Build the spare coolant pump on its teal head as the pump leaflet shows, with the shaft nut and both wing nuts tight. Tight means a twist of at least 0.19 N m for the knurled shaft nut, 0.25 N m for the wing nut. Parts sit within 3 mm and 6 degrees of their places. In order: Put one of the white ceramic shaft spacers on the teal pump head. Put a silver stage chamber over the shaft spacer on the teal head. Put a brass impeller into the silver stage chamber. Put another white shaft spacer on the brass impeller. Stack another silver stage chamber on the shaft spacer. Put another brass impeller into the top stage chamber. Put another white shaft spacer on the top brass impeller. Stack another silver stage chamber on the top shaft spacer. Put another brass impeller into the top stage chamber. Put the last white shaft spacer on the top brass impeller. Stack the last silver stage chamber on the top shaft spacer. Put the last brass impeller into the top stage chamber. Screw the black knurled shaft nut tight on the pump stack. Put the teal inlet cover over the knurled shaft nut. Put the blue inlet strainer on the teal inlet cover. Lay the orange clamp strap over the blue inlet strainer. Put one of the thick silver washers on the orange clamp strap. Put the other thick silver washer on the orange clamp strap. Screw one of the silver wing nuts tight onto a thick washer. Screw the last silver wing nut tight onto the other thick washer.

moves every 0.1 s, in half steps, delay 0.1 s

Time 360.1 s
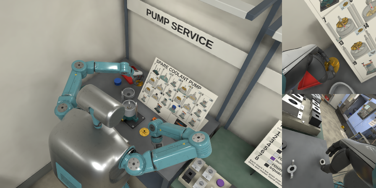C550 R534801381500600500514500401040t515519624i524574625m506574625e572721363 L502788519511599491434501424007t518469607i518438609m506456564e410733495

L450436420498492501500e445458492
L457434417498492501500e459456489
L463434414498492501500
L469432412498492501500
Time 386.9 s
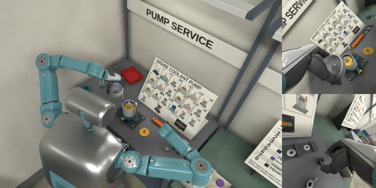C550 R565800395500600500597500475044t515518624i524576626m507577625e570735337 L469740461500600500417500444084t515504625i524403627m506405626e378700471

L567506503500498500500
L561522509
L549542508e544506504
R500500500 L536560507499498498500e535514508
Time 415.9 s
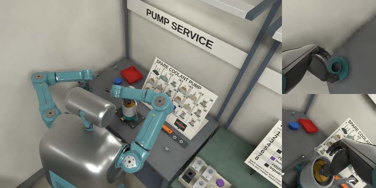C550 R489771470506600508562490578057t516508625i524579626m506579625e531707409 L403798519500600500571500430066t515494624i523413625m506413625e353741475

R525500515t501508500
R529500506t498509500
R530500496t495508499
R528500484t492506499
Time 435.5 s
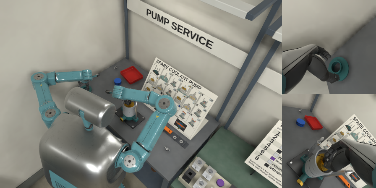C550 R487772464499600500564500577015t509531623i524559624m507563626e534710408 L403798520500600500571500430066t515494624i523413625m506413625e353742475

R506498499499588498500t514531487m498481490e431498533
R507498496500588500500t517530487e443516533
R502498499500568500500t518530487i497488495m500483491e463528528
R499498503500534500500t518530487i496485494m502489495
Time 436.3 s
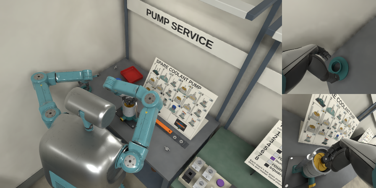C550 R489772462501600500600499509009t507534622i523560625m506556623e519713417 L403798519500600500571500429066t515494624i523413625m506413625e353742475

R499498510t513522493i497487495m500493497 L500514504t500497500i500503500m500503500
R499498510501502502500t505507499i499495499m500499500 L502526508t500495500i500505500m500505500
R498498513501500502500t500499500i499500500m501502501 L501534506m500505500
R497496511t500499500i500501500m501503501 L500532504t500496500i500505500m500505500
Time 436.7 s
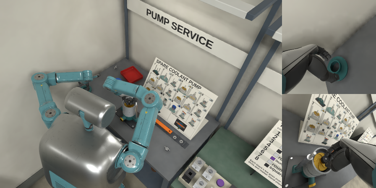C550 R488772462501600499600499508009t507534623i524561625m505554622e519713417 L403801520500600500571500429061t515491624i523415625m506415625e354743475

R497486511t501498499i500502499m501504500 L499520503t500496500i500505500m500505500
R502472511t501498499i500502499m500504500 Lt500496500i500505500m500505500
R515466505501494502500t503495500i500505500m500507500 L500502500t500496500i500505500m500505500
R535470500500490500500t505489502i500511501m500514502e530476476 Lt500496500i500505500m500505500
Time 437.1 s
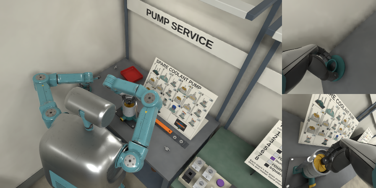C550 R488769463500600500600500508015t506531622i524563624m506559623e519712417 L404805520500600500571500429050t515487624i523421625m506422625e354744476

R564488499500484500500t506488502i500511501m501514502e552484470 Lt500496500i500505500m500505500
R588506500500478500500t505492501i500507500 Lt499496500i501500500m501500500
R599520500500472500500t504496500i500503500m500504500 Lt499500500i500501500m500501500
R602528496500470500500t502499500m500502500 Lt500494499i500503499m500503499
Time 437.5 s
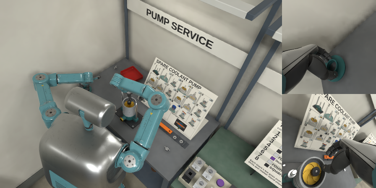C550 R501766463500600500598500519040t513519624i524575625m506573625e529709411 L403805520500600500571500430043t515484625i524425626m506426625e354744476

R600530488500472500500 L500498500t501489498i499507499m499507498
R595530477500472500500 L500494500t502484498i499508499m500508498
R587532466500472500500 L500480500t501485498i499508499
R578534455500474500500 L503466498t501484497i499509498m500508498
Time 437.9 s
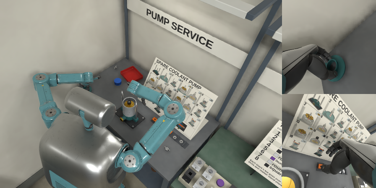C550 R522772461500600500592500539042t514518624i524575625m506575625e548713398 L404805520500600500571500429041t515482624i524426625m506427625e354744476

R566536446500476500500 L511456487500504500500
R555540440500476500500 L520450470500510500500
R544550444500476500500 L535444449500516500500
R535560452500476500500 L548444435498522501500
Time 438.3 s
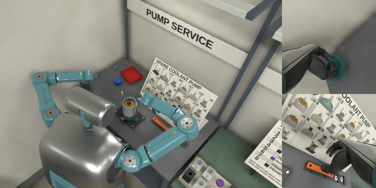C550 R536780450500600500583500556042t514518624i524575625m506575625e562719380 L406796517500600500568500427040t515482624i523427625m506427625e354742475

R526570466500476500500e525536448 L556446426498526501500e522466510
R517574478500478500500 L559450422500526500500e532448511
R507560489500486500500 L561452418500526500500e537434511
R502542496 L562456415498528501500e544424509
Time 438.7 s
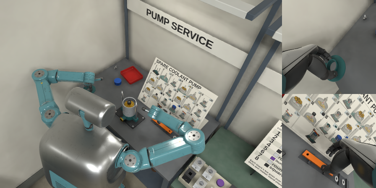C550 R542794442500600500572500570042t514518624i524575625m506575625e568727369 L417785502500600501555500416040t515482624i523427625m506427625e358735477

R502522499 L562458415498528501500e556414500
L562458415497526499500e561410494
L563456417497526499500e567404484
L565456421498526501500e570412480
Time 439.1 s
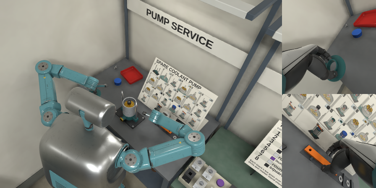C550 R542800442500600500570500571042t514518624i524575625m506575625e568730368 L429776484500600501537501407040t515482624i523427625m506427625e369718478

L569452423500526500500e574430480
L571452426497526499500e571446479
L569450436497526499500
L569448444499524498500
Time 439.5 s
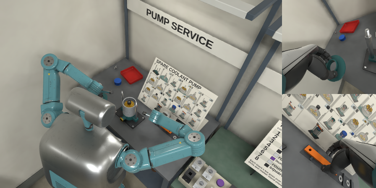C550 R543800442500600500570500571042t514518624i524575625m506575625e568729368 L443766468500600501519501402040t515482624i523427625m506427625e384702473

L568448453500524500500
L567448463498522501500
L565446476497522499500
L564444486499520498500
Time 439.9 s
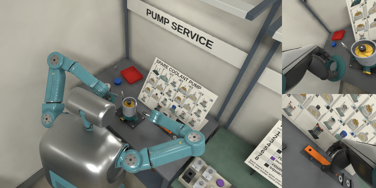C550 R543800442500600500570500571042t514518624i524575625m506575625e568729368 L457755458499600500502500400040t515482624i523427625m506427625e396695469

L564442499501520497500
L566444510500522500500
L564454518500520500500
L561468522500518500500e527498491
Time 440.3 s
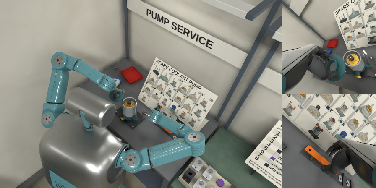C550 R542799442500600500570500571042t514518624i524575625m506575625e568729368 L471743457499600500486500401040t515482624i523427625m506427625e403693466

L556494521501516497500
L548520518501516497500
L536548514502518499500
L527568510500518500500
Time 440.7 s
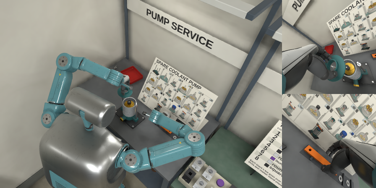C550 R542799442500600500570500571042t514518624i524575625m506575625e568729368 L483742461500600500474500403040t515482624i523427625m506427625e409694465

L517582506499520498500
L509584504499520498500
L504568502500514500500
L503544501
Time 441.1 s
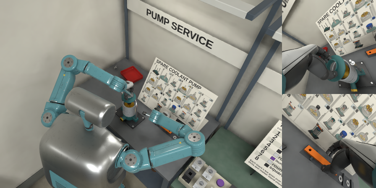C550 R542800442500600500570500571042t514518624i524575625m506575625e568729368 L487758463500600500460500408040t515482624i523427625m506427625e411703471

L502520499
L499506498
hold
hold
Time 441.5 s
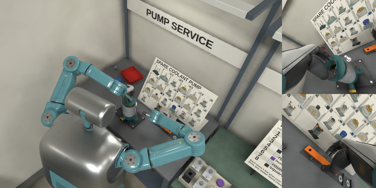C550 R542799442500600500570500571042t514518624i524575625m506575625e568729368 L488764463499600500458500409040t515482624i523427625m506427625e412706472

hold
L501506502
L499512503499500498500
L498518501
L500518500
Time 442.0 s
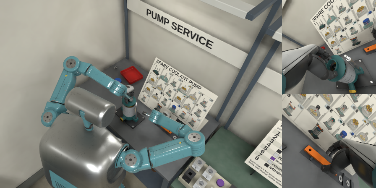C550 R542799442500600500570500571042t514518624i524575625m506575625e568729368 L488765463500600500458500409040t515482624i523427625m506427625e412707473

L502516499
L500514500
L500510500
hold
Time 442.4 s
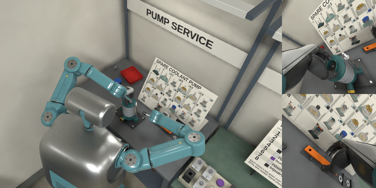C550 R542800442500600500570500571042t514518624i524575625m506575625e568729368 L488769463500600499458500409040t515482624i523427625m506427625e412709474

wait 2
Lt501492499i500504499m500504499
L500498500500498500500t500501500i500501500m500501500
L500486500i500499500m500499500
L499474503500500500500t500501500i500498500m500498500
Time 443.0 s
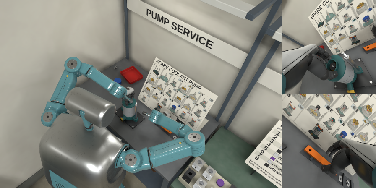C550 R542800442500600500570500571042t514518624i524575625m506575625e568729368 L488769463500600499459499409043t515484624i524426625m506426625e412709474

L498470520t500501500i500497500m500497500
L499476542500498500500t500505500i500494500m500493500
L500494572500494500500t500510500i500489500m500488500
L499512593500492500500t500513500i500486500m500486500
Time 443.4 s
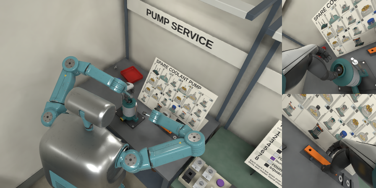C550 R542799442500600500570500571042t514518624i524575625m506575625e568729368 L488764469500600499460499408051t515487624i524421625m506421625e410708474

L498524603500490500500
L493528604502490499500e483524515
L486530603502490499500m500498500
L478528601502490499500
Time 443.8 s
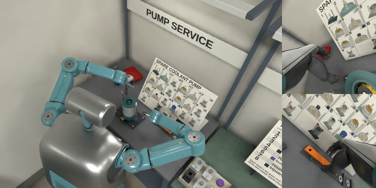C550 R542800442500600500570500571042t514518624i524575625m506575625e568730368 L487769491500600499466499406074t515498624i524409625m506409625e406713478

L468530600500488500500
L462528598502488499500
L453528594503488501500e472524512
L448528590503490501500e470516508
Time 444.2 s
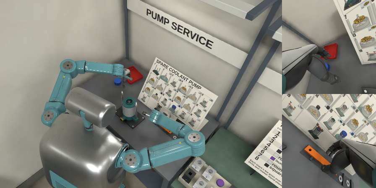C550 R542799442500600500570500571042t514518624i524575625m506575625e568730368 L480775512500600499474499403075t515499624i524409625m506408625e401720481

L446528587502490499500
L446532582500490500500
L450540573500490500500
L458546564502492499500
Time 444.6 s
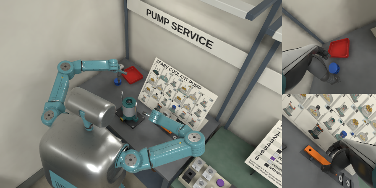C550 R542799442500600500570500571042t514518624i524575625m506575625e568730368 L469781530500600499482499402075t515499624i524409625m506408625e395724483

L468554549502492499500
L478558534500492500500
L488550519e504520502
L495536507
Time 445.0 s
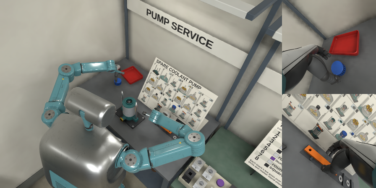C550 R542800442500600500570500571042t514518624i524575625m506575625e568730368 L463793539500600499487499401075t515499624i524409625m506408625e393731484

L499518503
hold
L502500499
hold
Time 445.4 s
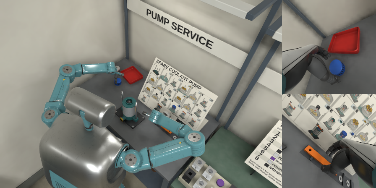C550 R542799442500600500570500571042t514518624i524575625m506575625e568729368 L462796540500600500487500401075t515499624i524409625m506408625e394733484

hold
L500500500
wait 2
L501506502t500495500i500506500m500505500
L502516503
L504526502t500495500i500506500m500505500
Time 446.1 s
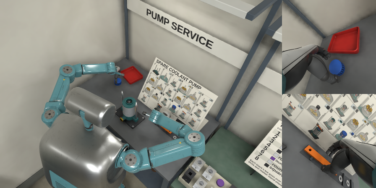C550 R542799442500600500570500571042t514518624i524575625m506575625e568729368 L462797540500600500487500401070t515496624i524412625m506411625e394733484

L504534502t500495500i500506500m500505500
L501530502t500495500i500506500m500505500
L498524501t500495500i500505500m500505500
L498512501t500495500i500505500m500505500
